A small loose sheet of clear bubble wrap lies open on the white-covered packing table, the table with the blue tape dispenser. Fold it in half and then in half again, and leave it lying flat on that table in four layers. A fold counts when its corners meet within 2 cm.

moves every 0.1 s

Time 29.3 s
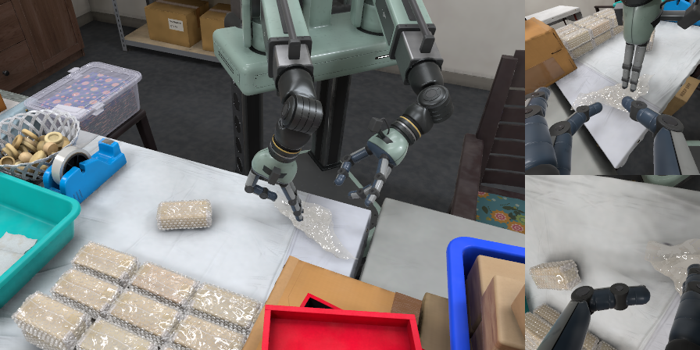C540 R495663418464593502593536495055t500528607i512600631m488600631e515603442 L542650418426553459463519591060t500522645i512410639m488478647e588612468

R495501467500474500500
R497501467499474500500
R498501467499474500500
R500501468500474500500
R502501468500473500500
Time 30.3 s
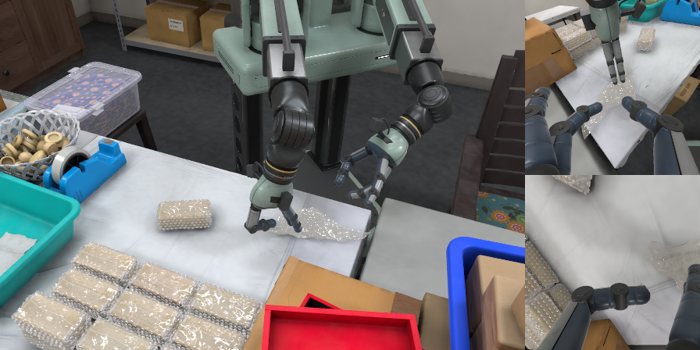C540 R497664393474595480574533559055t500528607i512601631m488601631e512603430 L542650418426553459463519591060t500522645i512410639m488478647e588612468

R510501472500473500500
R511501474500473500500
R512501475499473500500
R513501476499474500500
R514501477500474500500
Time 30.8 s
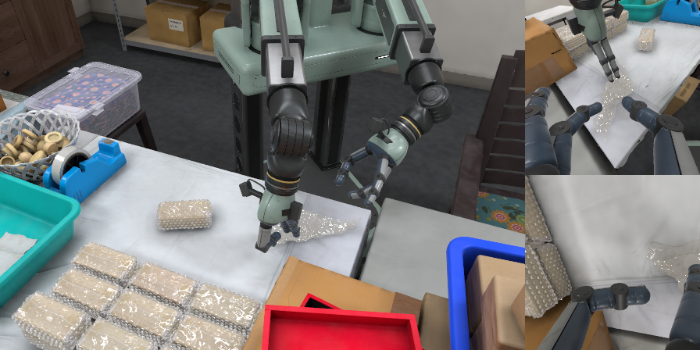C540 R502664382484595473548531582056t500528607i512601631m488601631e511604424 L542650418426553459463519591060t500522645i512410639m488478647e588612468

R514501478500474500500
R514502480500475500500
R511501486499481500500
hold
hold
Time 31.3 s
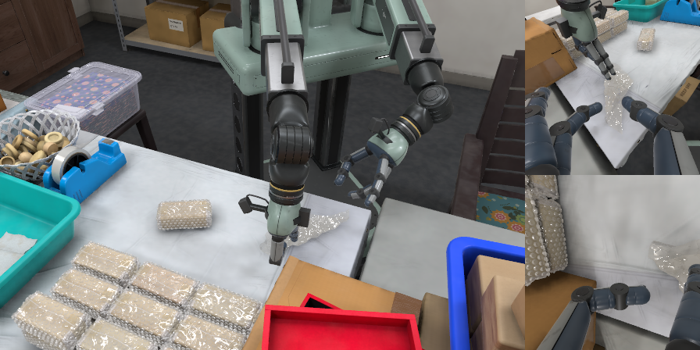C540 R506665376491595471525530592056t500528607i512601630m488601630e511604419 L542650418426553459463519591060t500522645i512410639m488478647e588612468

hold
hold
hold
R497501501499503500500
R491500502499507500500
R486500504499511500500
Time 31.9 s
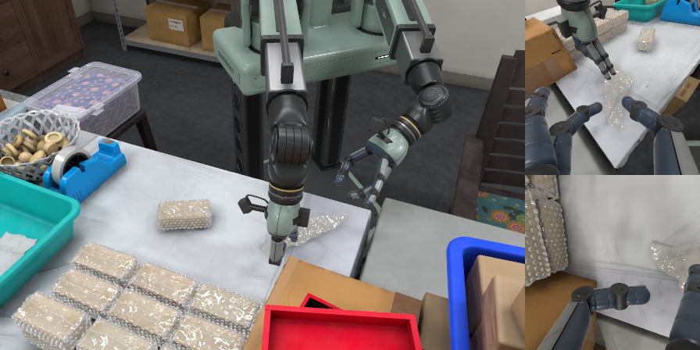C540 R505665376491595471527530592056t500528607i512601630m488601630e510604419 L542650418426553459463519591060t500522645i512410639m488478647e588612468

R483500506499513500500
R481501507499514501500
R481500507499515501500
R484500506499513501500
hold
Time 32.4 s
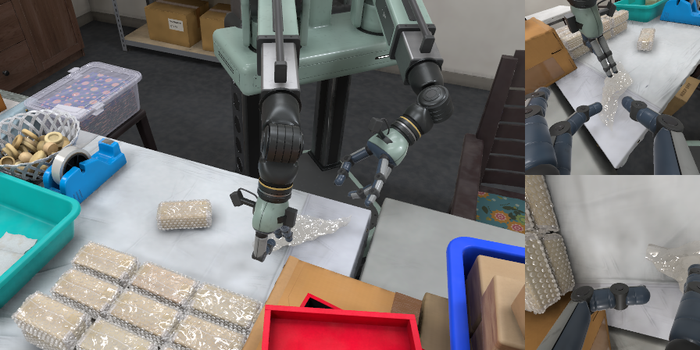C540 R499664379486595473543530585056t500528607i512601631m488601630e507604420 L542650418426553459463519591060t500522645i512410639m488478647e588612468

hold
hold
R499501501
hold
Lt500496500m500505500
hold
